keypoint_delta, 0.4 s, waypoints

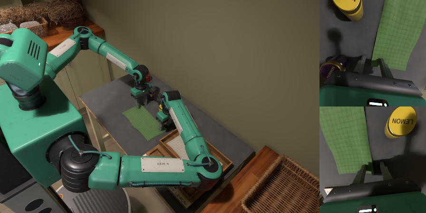R 46 848 702, -13 99 2, 76 8 65, 44. L -86 848 863, 0 99 -13, -77 -8 -64, 44. Base. Camera 863, 2 71 71, 100 -3 0

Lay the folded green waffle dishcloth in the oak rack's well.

R492503493505499505489499491 L491502493508501505490500492 B500500500
